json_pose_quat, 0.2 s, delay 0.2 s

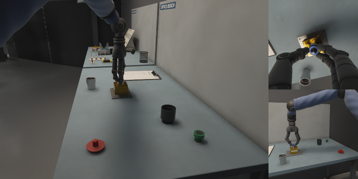R 685 -626 948, 1 0 -100, -100 -3 -1, 22, tips 0 -23 176, 15 22 178, -15 20 177. Base. Camera -209 -893 1244, 91 19 -37, 21 -98 1
{"arm": {"position": [0.685, -0.626, 0.948], "rotation": [0.001, -0.719, 0.695, -0.003], "gripper": 0.022, "thumb": [0.000, -0.023, 0.176], "index": [0.015, 0.022, 0.178], "middle": [-0.015, 0.020, 0.177]}, "base": [0.000, 0.000, 0.000]}

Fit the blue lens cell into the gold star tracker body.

{"arm": {"position": [0.687, -0.625, 0.947], "rotation": [0.002, -0.719, 0.695, -0.003], "gripper": 0.021, "thumb": [0.000, -0.024, 0.176], "index": [0.015, 0.023, 0.178], "middle": [-0.015, 0.021, 0.177]}}
